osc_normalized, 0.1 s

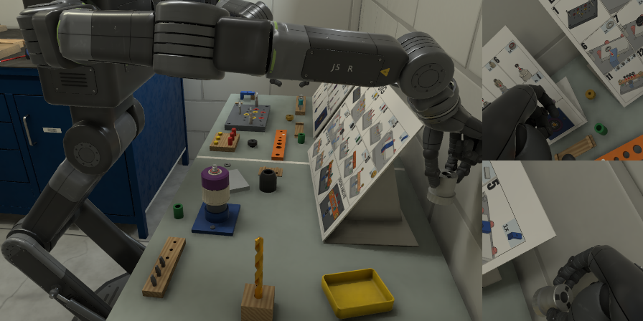R 695 -293 1002, 7 -10 -99, 81 58 0, 27, tips 15 25 124, 23 66 125, 6 67 125, -10 43 56, -22 42 51. L 432 273 971, 0 -1 -100, -100 0 0, 33, tips 15 -14 108, 16 -80 109, 6 -44 74, -10 -41 66, -22 -40 60. Base. Camera 440 -909 1334, -12 88 -46, 99 13 -1

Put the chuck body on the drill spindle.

[0.001, -0.001, 0.132, 0.000, 0.000, 0.000, 0.74, 0.000, 0.000, 0.000, 0.000, 0.000, 0.000, 0.000, 0.000, 0.000, 0.000, 0.000, 0.000, 0.000, 0.000, 0.000, 0.000, 0.000, 0.000, 0.000, 0.000, 0.000, 0.32, 0.000, 0.000, 0.000, 0.000, 0.000, 0.000, 0.000, 0.000, 0.000, 0.000, 0.000, 0.000, 0.000, 0.000, 0.000, 0.000, 0.000, 0.000]
